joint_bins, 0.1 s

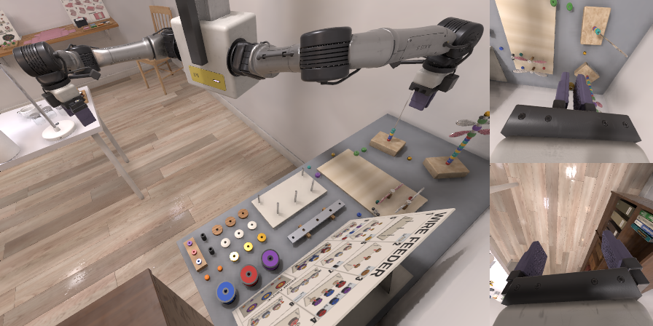R joints 95 21 -72 84 -88 110 -116, 559 -81 1087, 0 0 -100, 0 100 0, 94. L joints 125 50 67 93 69 84 104, -46 744 1047, 0 0 -100, -95 32 0, 12. Torso joints 329. Base. Camera 693 727 1450, -50 -48 -72, -61 79 -10

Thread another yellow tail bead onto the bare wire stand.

128 128 128 128 128 128 128 255 133 132 118 131 128 130 118 23 128 128 128 128
